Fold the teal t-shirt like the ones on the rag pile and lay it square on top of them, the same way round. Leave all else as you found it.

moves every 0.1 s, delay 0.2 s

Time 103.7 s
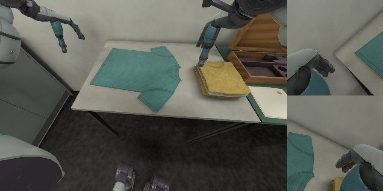C557 R564558351499600500531500595119t521486652i530630654m506630655e649536263 L404569390500600499470499404119t521513652i530370654m506370654e347576285 E517557

hold
B495500500
B483500500
B467500500
B452500501
B443500501
B440500501
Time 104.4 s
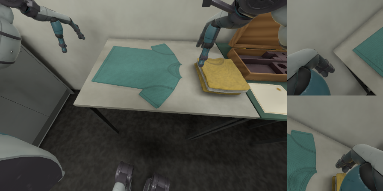C557 R564558351499600499531501595119t521486652i530630654m506630655e649535261 L404570390500600498470498405119t521513652i530370654m506370654e346576283 E517557

B444500500
B454500501
B469500501
B485500500
hold
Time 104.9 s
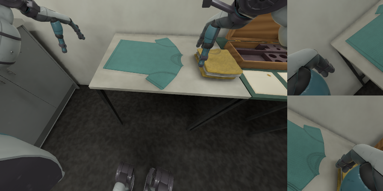C556 R564557351499600501531500595119t521486652i530630654m506630655e650536265 L404569390500600500470500404119t521514652i530370654m506370654e348577288 E517557

hold
hold
hold
hold
hold
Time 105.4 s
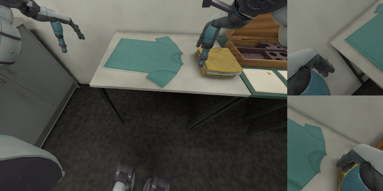C557 R564558351499600500531500595119t521486652i530630654m506630655e649536262 L404569390500600499470499404119t521514652i530370654m506370654e347576284 E517557

hold
hold
hold
hold
R499503503t500503501i500497501m500497500 L506502500t500497501i500503501m500503500
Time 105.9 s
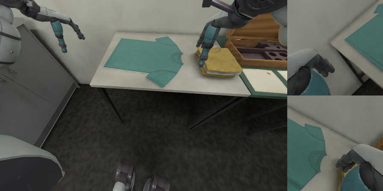C557 R564558351499600500531500595119t521486652i530630654m506630655e649536263 L404569390500600499470499404119t521514652i530370654m506370654e347576285 E517557

R497508507500499500500t500506501i500494501m500493500 L513504501500499500500t500494501i500506501m500507500
R496511510500498500500t500509501i500491501m500490500 L518506502t500491501i500509501m500510500
R496512510500498500500t500511501i500490500m500489500 L520507503500498500500t500489501i500510500m500511500
R496512511500498500500t500511500i500490500m500489500 L522507502t500489500i500510500m500511500
R495513512500498500500t500511500i500490500m500489500 L523507502501498500500t500489500i500510500m500511500
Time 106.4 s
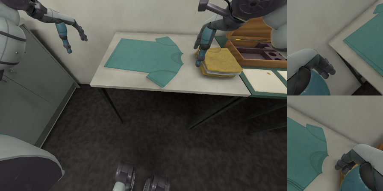C557 R563561354499600500529500596108t522494653i530621655m506622654e648537264 L409571390500600499471499404107t522506653i530379655m506378654e347576286 E517557

R495514513500498500500t500510500i500489500m500489500 L524507503t500490500i500511500m500511500
R494515513500498500500t500510500i500489500m500489500 L525509503500498500500t500490500i500511500m500511500
R495515513501498500500t500511500i500489500m500489500 L526509503500498499500t500489500i500511500m500511500
R494515513501498500500t500510500i500490500m500489500 L526509502500498499500t500490500i500510500m500511500
R494515513501498500500t500509500i500490500m500490500e495505506 L526508502500498500500t500491500i500510500m500510500
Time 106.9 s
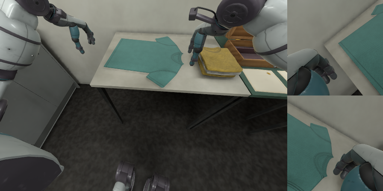C557 R560568360500600499526501597075t522510653i530605655m506605654e646541268 L422575392500600499475499403075t522490654i530395655m506395654e351578291 E517557

R494515514500498500500t500508500i500495500m500495500 L526508502501498500500t500492500i500505500m500505500
R495515514500498500500t500502500i500496500m500496500 L527508503t500498500i500504500m500503500
R495515513500498500500t500502500 L526509503500498500500t500498500
R495514513501498500500i500497500 L525508503500498500500i500503500m500501500
R495514512501498500500t500507499i500494499m500497499 L523508502500498500500t500493499i500505499m500503499
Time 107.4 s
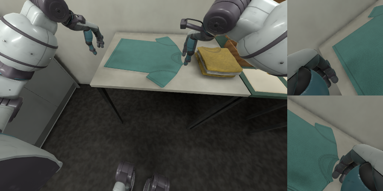C557 R558575367500600499522501598053t522521653i530594655m506594654e643544271 L435579393500600500478500402053t522479654i530406655m506406654e357582298 E517557

R495512511501498500500t500501500i500500499m499500500 L522507502t500499500i500500499m500501500
R496511510500498500500i500502500m500501500 L520506502501499499500i500498500
R496510510t500498500 L519506501501499499500t500502500
R497509509501499500500 L516505501500498500500
R498505505501499500500 L510503501
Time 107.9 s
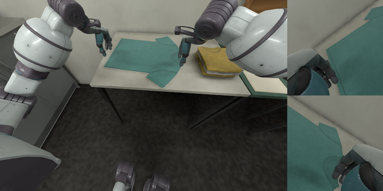C557 R555582373500600499519501598049t521523653i530593654m506593654e640548274 L446583394500600500481500402049t522477653i530407654m506407654e365586304 E517557

hold
L500500500
hold
hold
R500505500 L500504500
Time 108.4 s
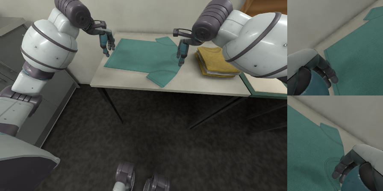C557 R555584375500600500518500598050t521523653i530593655m506593654e639549275 L450584394500600500482500402050t522477653i530406655m506407654e368588306 E517557

R500508500e502500498 L501508500
R501511500 L501511500
R501511500 L501512500
R501514500 L501513500
R501513500 L501513500
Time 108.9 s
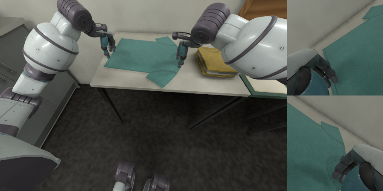C557 R555586375500600500518500598050t521523653i530593655m506593654e639550275 L450586394500600500482500402050t522477653i530406655m506407654e368589305 E517557

R501512500 L501512500
R500510500 L500510500
L500506500
R500502500 L500502500501501500500
hold
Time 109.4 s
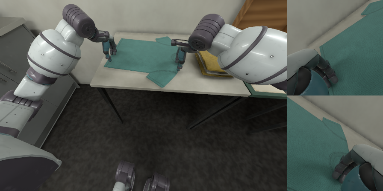C557 R555593375500600500518500598050t521523653i530593655m506593654e639553274 L450593394500600500482500402050t522477653i530406655m506407654e368591303 E517557

hold
hold
L500501500
R500502500 L500503500
R500504500 L500504500
R500505500 L500504500
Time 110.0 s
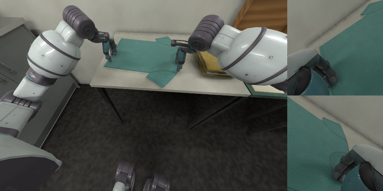C557 R555593375500600500518500598050t521523653i530593655m506593654e639553274 L450593394500600501481501402050t522477653i530406655m506407654e367591302 E517557

R500504500 L500504500
R500504500 L500504500
R500505500 L500504500
L500504501
L500504501
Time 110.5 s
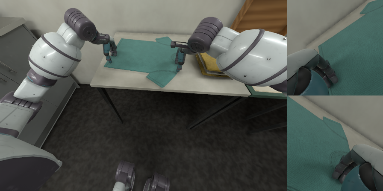C557 R555594375500600501518499598050t521523653i530593655m506593654e639554274 L450595394500600500481500402050t522477653i530406655m506407654e367592301 E517557

L501505501i500501500
Lm500499500
L500504501
hold
Ri501500500 Lt500500501
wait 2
Rt500504500i500497500m500497500 Lt500497500i500504500m500503500
Rt500505500i500495500m500495500 Lt500494500i500505500m500505500
Li500505500
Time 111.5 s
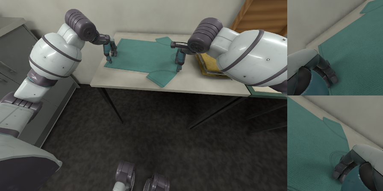C557 R555594375500600501518499598050t522523653i530593654m506593654e639555274 L450595394500600500481500402050t521477654i530407655m506407654e367592301 E517557

Rt500504500i500495500m500495500 Li500506500m500505500
Rt500503500i500495500m500495500 Lt500494500i500506500m500505500
Rt500503500m500495500 L500504501i500506500
Rt500504500i500495500m500495500 Lt500494499i500506499m500505500
Ri500495500m500495500 Lt500493499i500506499m500504500
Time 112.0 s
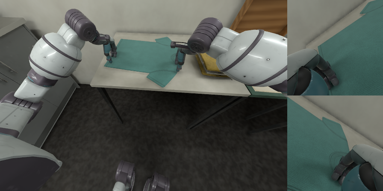C557 R555594375500600501518499598040t522527653i530588654m506587654e639555274 L450595394500600500481500402039t521473654i530414655m506414654e367592301 E517557

Rt500504500m500495500 Li500505500m500504500
Rt500504500i500495500m500495500 Lm500504500
Rt500504500i500495500m500495500 Lt500496500i500504500m500504500
Rt500504500i500495500m500495500 Li500505500m500504500
Rt500505500i500495500m500495500 L500505501t500496500i500505500m500504500
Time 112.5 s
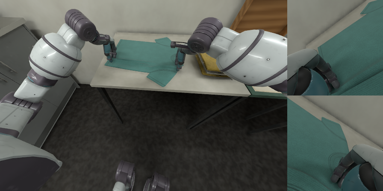C557 R555594375500600501518499598029t522531653i530582655m506579654e639554274 L450595394500600500481500402025t521466653i530421655m506420654e367592301 E517557

Ri500495500m500495500 Lt500496500i500505500m500504500
Rt500505500i500495500m500495500 L500504500t500496500i500506500m500504500
Rt499505500i500495500m500495500 Lt500496500i500506500m500504500
Rt499505500i500495500m500495500 Lt500496500i500506500m500504500
Rt500505500i500495500m500495500 Lt500496500i500506499m500504500
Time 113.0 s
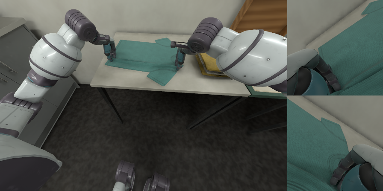C557 R555594375500600501518499598016t522537653i530575655m506572655e639555274 L450595394500600501481501402014t521461653i530428655m506426654e367592301 E517557

Rt500505500i500495500m500495500 L501505501t500495500i500506499m500504500
Rt500506500i500495500m500495500 Lt500495500i500506499m500504500
Rt500506500i500494500m500494500 L500504501t500499500m500504500
Rt500507500i500494500 Li500505499m500505500
Rt500503499i500493499 Lm500505500
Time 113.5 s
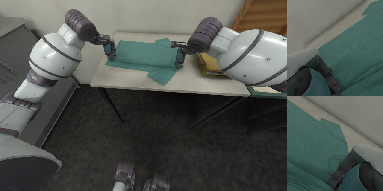C557 R555594375500600501518499598003t522543654i530568655m506565655e639554274 L450595394500600501481501402004t521458654i530435655m506432654e367592301 E517557

Rt501516495i499490496m500494497 Li500501500m500505500
Rt502528490i499482493m501490495 L500505501t501491498i500505498m500501499
R501505500t504538484i498477489m501487493 Lt502479494i499513495m500504497
Lt504468488i499520491m500508495
Rt503534485 L500504501t504466486i499522490m501509495
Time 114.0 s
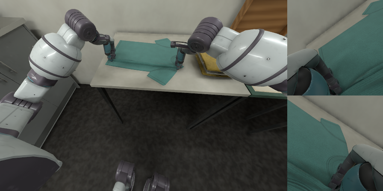C557 R555594375500600501518499598000t522545654i530564655m506562655e639554274 L450595394500600501481501402001t521458654i530436655m506437655e367592301 E517557

Rm501497498 Li499523490m501508496
L500504501
R500505500
L500505501t504467487m500508496
hold
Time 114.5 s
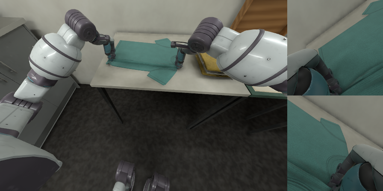C557 R555594375500600501518499598000t521549653i532564655m507554651e639554274 L450595394500600501481501402000t521455653i531437655m506439653e367592301 E517557

Li497522490
Lt504467486i497523489m501508496
L501504501
L500504501t505467486
Li499524489
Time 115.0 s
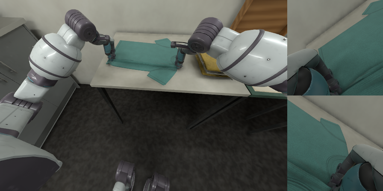C557 R555594375500600501518499598000t521549653i532564655m507555651e639555274 L450595394500600501481501402000t520455653i529437655m506440653e367592301 E517557

L500505501
hold
hold
hold
R500506501 L500504501
hold
R500505501 L500505501
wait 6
L500504501
R500505500
hold
hold
R500501501 L500501502
R500497502500500500500 L500497503
R501493503 L500492503501499500500
R501489503501500500500t504531486 L501489503
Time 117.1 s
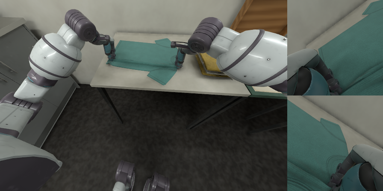C557 R555594375500600501518499598000t521549653i532564655m507555651e639554274 L450595394500600501481501402000t521455653i530437655m506440653e367592301 E517557

R501486503 L501486502501500500500
R500486503501500500500 L500486503501500499500
R501486504501500500500 L500485504502500499500
R501486504502500499500 L500486504
R501485504 L501485504501500500500
